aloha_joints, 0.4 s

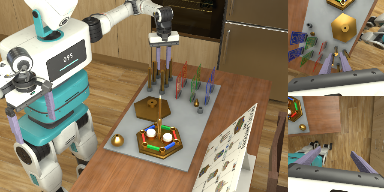R joints 118 71 -76 128 125 -115 66, 274 -291 1167, 0 0 -100, 0 -100 0, 128. L joints 96 91 -80 123 -81 104 -14, 318 413 1047, 0 0 -100, -72 -69 0, 31. Torso joints 404. Base. Camera 1096 -835 1997, -46 65 -61, 82 57 -1
[1.670, 1.593, -1.392, 2.143, -1.421, 1.810, -0.240, 0.24, 2.068, 1.243, -1.319, 2.235, 2.190, -2.007, 1.155, 1.00, 0.404, 0.000, 0.000, 0.000]

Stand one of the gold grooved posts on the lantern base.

[1.649, 1.601, -1.406, 2.154, -1.439, 1.780, -0.241, 0.24, 2.068, 1.243, -1.319, 2.235, 2.190, -2.007, 1.155, 1.00, 0.404, 0.000, 0.000, 0.000]
